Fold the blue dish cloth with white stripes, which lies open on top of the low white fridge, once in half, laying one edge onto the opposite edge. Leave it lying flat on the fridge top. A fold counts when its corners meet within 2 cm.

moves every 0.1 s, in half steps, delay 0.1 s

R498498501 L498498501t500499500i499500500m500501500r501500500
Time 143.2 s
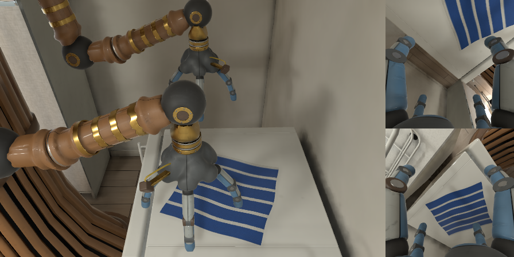C538 R491648367500600500504500600195t500390679i609500679m500609679r391500679e391605369 L500643472500600500496500400195t500610679i610500679m500390679r390500679e402604487

R493498505500498500500t500506500i494500500m500494500r506500500 L497498497500516500500t500494500i494500500m500506500r506500500
R490500513500496500500t500512500i489500500m500489500r511500500 L493500494500540500500t500488500i488500500m500512500r512500500
R485502517500494500500i489500500m500489500r511500500 L491502493500558500500t500489500i488500500m500512500r512500500
R482500520500492500500t500509500i489500500m500489500r511500500 L490502491500566500500t500491500i489500500m500511500r511500500
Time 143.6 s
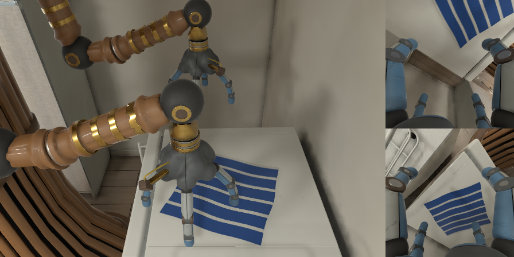C538 R490648368500600500502500600183t500399679i601500679m500601679r399500679e390605370 L499643472500600500476500403182t500601679i601500679m500399679r399500679e401604487

R483502522500492500500t500506500i489500500m500489500r511500500 L489504489500572500500t500494500i489500500m500511500r511500500
R484504524500492500500t500505500i489500500m500489500r511500500 L489506489500578500500t500495500i489500500m500511500r511500500
R480506525500492500500t500505500i489500500m500489500r511500500 L489506487500582500500t500495500i489500500m500511500r511500500
R478508526500492500500t500507500i489500500m500489500r511500500 L489508487500586500500t500493500i489500500m500511500r511500500
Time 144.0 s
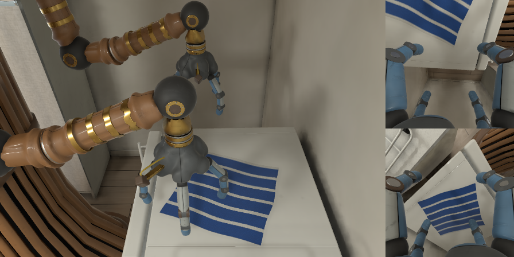C538 R487649373500600500495500600161t500407679i588500679m500588679r412500679e386606370 L497644469500600500426500433161t500593679i588500679m500412679r412500679e400604487

R478508526500490500500t500508500i489500500m500489500r511500500 L487512488500590500500t500492500i489500500m500512500r511500500
R478508526502490499500t500508500i489500500m500489500r511500500 L486512486500594500500t500491500i488500500m500512500r512500500
R479510528502490499500t500508500i489500500m500489500r511500500 L486514486500594500500t500491500i488500500m500512500r512500500
R479512528500490500500t500509500i489500500m500489500r511500500 L488514485500594500500t500491500i488500500m500512500r512500500
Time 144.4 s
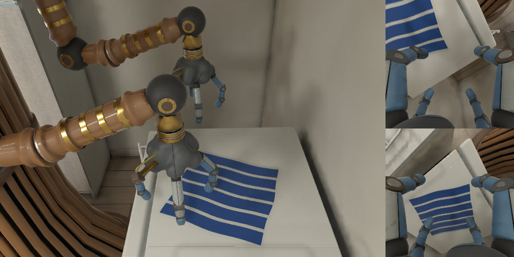C538 R482651379500600500488500599140t500416679i576500679m500576679r424500679e382606370 L495647466500600500400500498138t500583679i575500679m500426679r425500679e397605487

R479514528500490500500t500509500i488500500m500488500r512500500 L488516485500594500500t500491500i488500500m500512500r512500500
R479514528500490500500t500509500i488500500m500488500r512500500 L488518485500594500500t500491500i488500500m500512500r512500500
R479514528500490500500t500509500i488500500m500488500r512500500 L486520486500594500500t500491500i488500500m500512500r512500500
R476516527500490500500t500511500i487500500m500487500r513500500 L487520488500594500500t500489500i488500500m500512500r512500500
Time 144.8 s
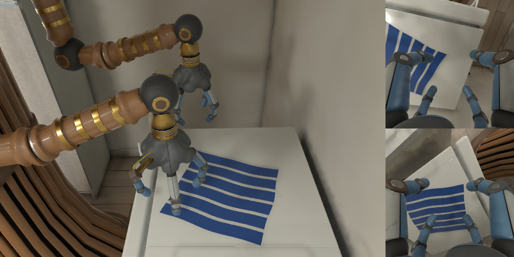C538 R478654385500600500480500598115t500427679i562500679m500562679r438500679e377606370 L493651463500600500425500566113t500572679i561500679m500439679r439500679e394605487

R476516527500490500500t500512500i487500500m500487500r513500500 L487520488500594500500t500488500i488500500m500512500r512500500
R479516528502490499500t500512500i487500500m500487500r513500500 L488520485500594500500t500488500i487500500m500513500r513500500
R479518528502492499500t500513500i487500500m500487500r513500500 L488522485500594500500t500488500i488500500m500512500r512500500
R478520526500492500500t500513500i494500500m500494500r506500500 L488524485500592500500t500487500i494500500m500506500r506500500
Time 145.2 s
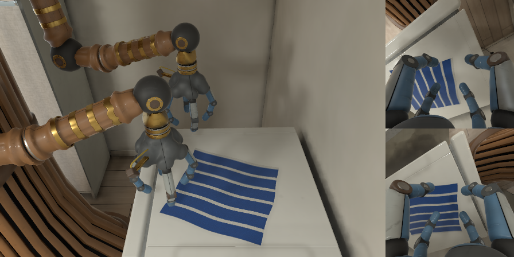C538 R473658392500600500473500596086t500442679i547500679m500547679r453500679e373606369 L490656460500600500489500599084t500558679i547500679m500454679r453500679e392605487

R478518526500490500500t500513499i494500499m500494499r506500499 L487524488499590498500t500487500i495500500m500505500r505500500
R480518525500490500500i498500499m500498499r502500499 L487524488499586498500i499500500m500501500r501500500
R481518523500492500500t500504498i490500497m500490497r510500497 L489522487500580500500t500496498i490500497m500510497r510500497
R482518520500492500500t500501500i499500500m500499500r501500500 L491522488500574500500t500498500i499500500m500501500r501500500
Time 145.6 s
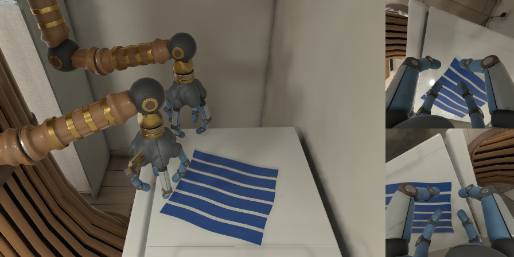C538 R469663397500600500466500594065t500456678i541500679m500541679r459500679e370606369 L488662457500600500555500583065t500544679i541500679m500459679r459500679e389606487

R484516519502492499500t500503501 L490520491499568498500t500496499i496500499m500504499r504500499
R486514519502494499500t500502501 L490518491499562498500t500489497i489500496m500511496r511500496
R487512516500496500500t500504501 L491514493500550500500t500499500i502500500m500497500r498500500
Rt500507497i489500496m500489496r511500496 L495508498500526500500t500501501i504500501m500495501r496500501
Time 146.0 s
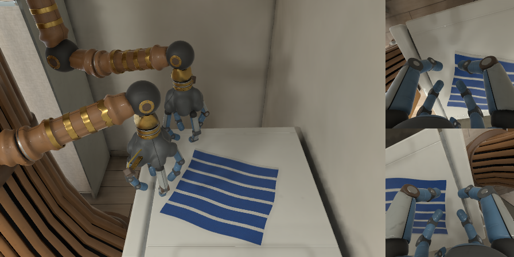C538 R466667402500600500461500592062t500458679i539500679m500539679r461500679e367606368 L486666455500600500589500545049t500537677i532500676m500468676r468500676e388606487

Rt500502500i501500500m500501500r499500500
Ri502500501m500502501r498500501 Lt500501501
Ri506500502m500506502r494500502
hold
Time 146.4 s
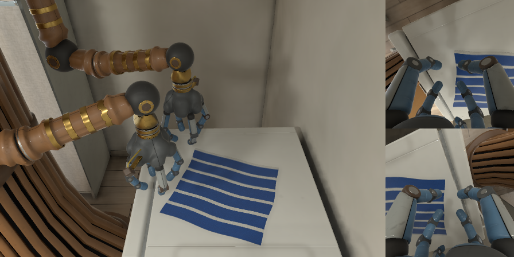C538 R465667402500600500461500592058t500461679i538500678m500538678r462500678e367606368 L486667454500600500592500539060t500540679i539500678m500460678r461500678e387606487

hold
R496498500 L496496500
hold
hold
hold
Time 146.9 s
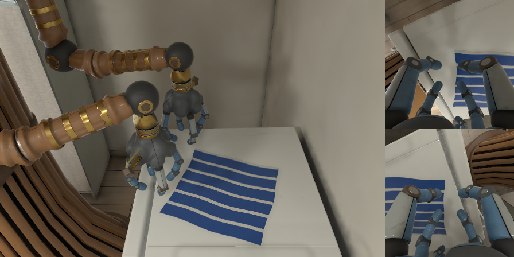C538 R465667402500600500461500592060t500460679i540500679m500540679r460500679e367606368 L486667454500600500592500540060t500540679i539500678m500460678r461500678e387606487

R502526499 L503526501
R506554498 L507554502
R506562498 L510564503
R506558500 L508560503
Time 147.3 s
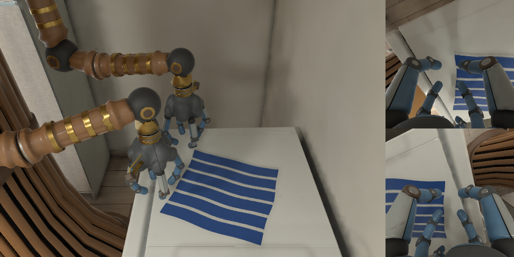C538 R466673402499600500461500592060t500460679i540500679m500540679r460500679e367606369 L487673454500600500592500539060t500540679i539500678m500460678r461500678e388606487

R502548499 L503548503
R497536499 L498536501
R496526500 L497524499
R498518501 L497516499
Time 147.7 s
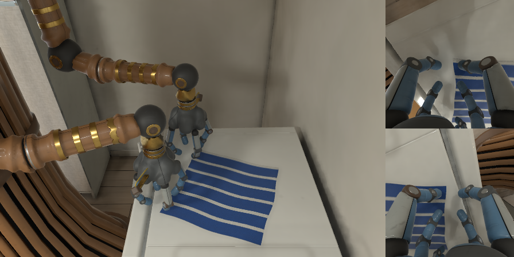C538 R467684402499600500461500592060t500460679i540500679m500540679r460500679e369606369 L488685455499600500592501539060t500540679i539500678m500460678r461500678e389606487

R498510501 L498508501
hold
R497500499
hold
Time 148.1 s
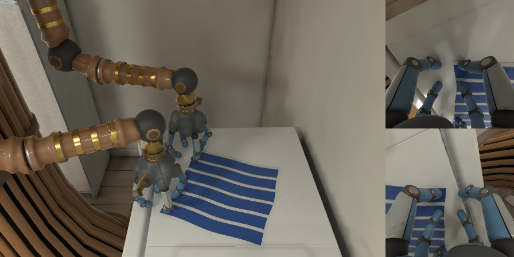C538 R467687402500600500461500592060t500461679i540500679m500540679r460500679e369606369 L488687455500600500592500539060t500540679i539500678m500460678r461500678e389606487

Rt500499500 L498500501
R498504501 L498504501
R498508501 L498508501
R497508499
R497508499r499499501 Lr499501501
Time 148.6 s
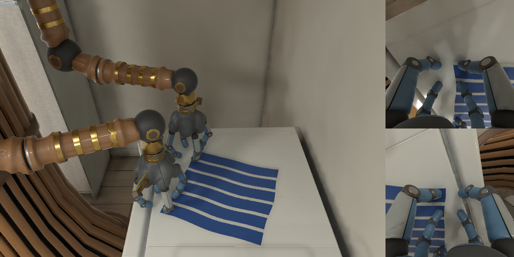C538 R467687402500600500461500592059t500461678i540500679m500540679r461500678e369606369 L488687455500600500592500539060t500539679i539500678m500460678r461499678e389606487

Lr498501501
Rt500498501 Li501500500
Li501500501m500500501
R497510503 L497510497
R500512504t500500501i498500500m500498500r500499501 L495512493t500499500i499500501m500502501r500501501
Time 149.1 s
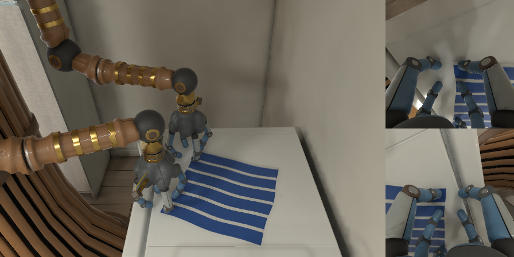C538 R467687402501600500461500592059t500461678i540500679m500540679r461500678e369606369 L488687455500600500592500540059t500539679i539500678m500460679r461499678e389606487

R505514507t500505499i491500497m499492498r508500498 L497514488t500495498i493500498m500507498r506501498
R512516508t500512495i480500492m499482493r517501493 L502516482t500488495i483499493m499516493r515500494
R517516510t500519491i467499484m499472486r527501487 L505516479t500481492i473499488m498525488r524499489
R522512511t500517492i463498482m500474487r525500487 L505512479t500482492i473500487m499525487r525499488
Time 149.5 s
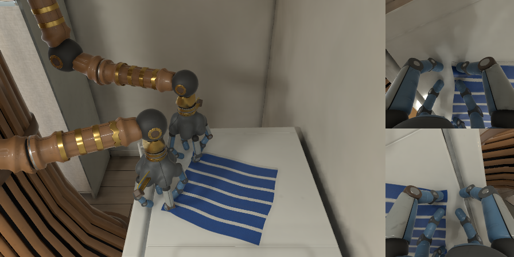C538 R468688403500600499461501592039t500470675i542502679m500528675r472500674e371606369 L489688452500600500592500540040t500531675i530500675m501471675r471500674e391605487

R529508512i462499482r517500491 L503506481t500487495m500518491r519500491
R531506513t500506499i460499482m500493498r507500498 L505502485t500492498i490500496m500510496r511500496
R533506513i458499481 L506500489i495500499m500506499
R531506513t500503500i455499480m498496499r504501499 L507500495t500498501i498499502m500503502r503500501
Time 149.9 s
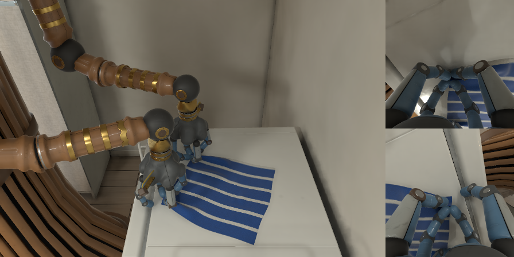C538 R469688403495600498461500592008t500483670i546501680m502510666r490499666e375606370 L489689448500600500592500539008t500517670i511501667m500489667r489500667e394605486

R529508512t500504499r505501498 Lt500501502i502499503m500499503r499500503
Rt500502500i454499482m498497500r502501500 Lt500503504i506499505m500495505r495500505
Rt500503499i452499480m498496499r504501499 Lt500501503i503499503m500497503r497500503
Rt500505498i449499478m498493497r506500497 Lt500496500i495499498m500506498r505500498
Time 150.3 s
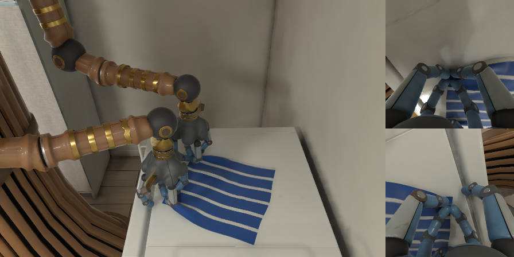C538 R470688404494600498461500592007t500483671i550501682m502510668r490500668e377606371 L490689448500600500592500540011t500516672i514500671m500486672r487500671e394605485

Rt500507497i447499476m498492496r508501496 Lt500494497i488500494m500512493r511500494
R520510507m498492495r508501495 L501504502t500490495i483500490m500517490r516500490
R520508507i446499476m498492495 Lt500490495m500515491r517501490
Rt500507496m497492495r509500495 L499502503i488499493
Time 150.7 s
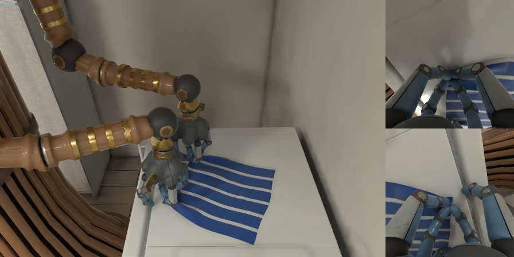C538 R470688404494600498461500592004t500485672i549501682m503509668r491500668e378606371 L490689448500600500592500539004t500514672i508501669m499491670r488499671e394605486

R523506508 L499500503t500489494i488498493m501514492
R523500508i447499476 L501494504i487498492m501514491r518501489
R522490506t500507496i446498475m496493496r510499494 L501486504t500488493m501515490
R524476506m496493496 L503472503i486498491r519501488
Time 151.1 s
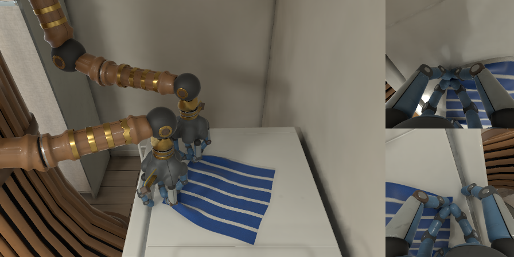C538 R470687404495600498461500592002t500485672i548502683m504507667r491501668e377606371 L490687448500600500592500539003t500514673i508502670m499491671r488499672e394605486

R526460505t500508496i446497473m496493496 L505462502
R529444502r511499494 L509452501m501516490
R507450495t500509495i481500489m497493496r513499493 L508452499t500488492
R500468496m498492496 L502468499
